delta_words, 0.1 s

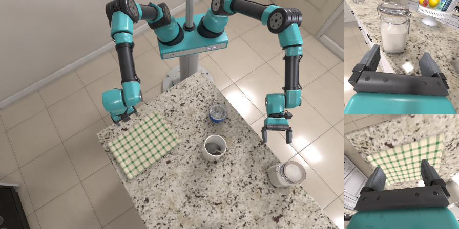R -269 920 358, 0 100 1, 85 0 52, 85. L 434 975 249, -7 12 -99, -99 7 8, 94. Camera 1072, -5 93 37, 100 6 0

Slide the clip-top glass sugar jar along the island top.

R left 3 down 2 ccw 2 L right 11 down 28 near 40 ccw 4 tipleft 3
